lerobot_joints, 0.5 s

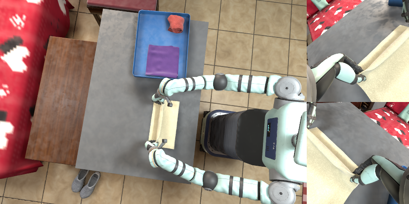R joints 69 17 -10 57 71 -111 56, 652 -121 850, -39 19 -90, 92 13 -37, 3, tips 14 29 106, 17 44 106, 3 45 105. L joints 71 16 -11 54 70 -110 56, 654 109 848, -40 -18 -90, -92 13 38, 3, tips 13 -27 106, 19 -42 105, 3 -43 106. Torso joints 188. Base. Camera 674 21 2034, 2 -12 -99, -99 -13 0
{"right_j1.pos": 69.1, "right_j2.pos": 17.4, "right_j3.pos": -10.1, "right_j4.pos": 56.5, "right_j5.pos": 71.3, "right_j6.pos": -111.5, "right_j7.pos": 55.6, "right_grip.pos": 3, "right_thumb_x.pos": 13.6, "right_thumb_y.pos": 28.9, "right_thumb_z.pos": 105.6, "right_index_x.pos": 17.2, "right_index_y.pos": 43.5, "right_index_z.pos": 105.8, "right_middle_x.pos": 3.2, "right_middle_y.pos": 44.6, "right_middle_z.pos": 105.1, "left_j1.pos": 70.8, "left_j2.pos": 16.3, "left_j3.pos": -11.2, "left_j4.pos": 53.6, "left_j5.pos": 70.2, "left_j6.pos": -110.1, "left_j7.pos": 55.5, "left_grip.pos": 4, "left_thumb_x.pos": 13.5, "left_thumb_y.pos": -26.8, "left_thumb_z.pos": 105.6, "left_index_x.pos": 19.0, "left_index_y.pos": -41.8, "left_index_z.pos": 105.4, "left_middle_x.pos": 3.4, "left_middle_y.pos": -43.3, "left_middle_z.pos": 106.4, "t1.pos": 188.4, "forward.pos": 0.0, "left.pos": 0.0, "turn_left.pos": 0.0}

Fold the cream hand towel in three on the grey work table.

{"right_j1.pos": 72.1, "right_j2.pos": 16.7, "right_j3.pos": -11.3, "right_j4.pos": 46.4, "right_j5.pos": 66.9, "right_j6.pos": -101.8, "right_j7.pos": 47.7, "right_grip.pos": 0, "right_thumb_x.pos": 13.9, "right_thumb_y.pos": 45.0, "right_thumb_z.pos": 100.2, "right_index_x.pos": 16.7, "right_index_y.pos": 34.5, "right_index_z.pos": 102.0, "right_middle_x.pos": 3.3, "right_middle_y.pos": 40.0, "right_middle_z.pos": 103.0, "left_j1.pos": 74.1, "left_j2.pos": 15.5, "left_j3.pos": -12.5, "left_j4.pos": 42.9, "left_j5.pos": 66.0, "left_j6.pos": -100.2, "left_j7.pos": 47.6, "left_grip.pos": 0, "left_thumb_x.pos": 13.9, "left_thumb_y.pos": -43.4, "left_thumb_z.pos": 100.4, "left_index_x.pos": 16.9, "left_index_y.pos": -32.1, "left_index_z.pos": 101.3, "left_middle_x.pos": 3.9, "left_middle_y.pos": -37.4, "left_middle_z.pos": 103.3, "t1.pos": 188.5, "forward.pos": -0.1, "left.pos": 0.0, "turn_left.pos": 0.0}
